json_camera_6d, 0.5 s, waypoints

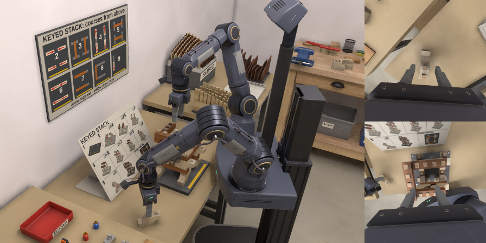R -19 -22 1548, -7 87 49, 43 -42 80, 50. L -136 338 1408, -6 85 52, -29 -51 81, 52. Base. Camera 1105, 6 -85 -52
{"right": {"position": [-0.019, -0.022, 1.548], "rotation": [-0.901, -0.267, 0.341, 0.427, -0.419, 0.801], "gripper": 0.050}, "left": {"position": [-0.136, 0.338, 1.408], "rotation": [-0.955, 0.101, -0.278, -0.290, -0.511, 0.809], "gripper": 0.052}, "base": [0.000, 0.000, 0.000]}

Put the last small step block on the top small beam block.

{"right": {"position": [0.017, -0.092, 1.665], "rotation": [-0.901, -0.267, 0.341, 0.367, -0.050, 0.929], "gripper": 0.050}, "left": {"position": [-0.136, 0.337, 1.408], "rotation": [-0.955, 0.100, -0.278, -0.290, -0.511, 0.810], "gripper": 0.052}, "base": [0.000, 0.000, 0.001]}
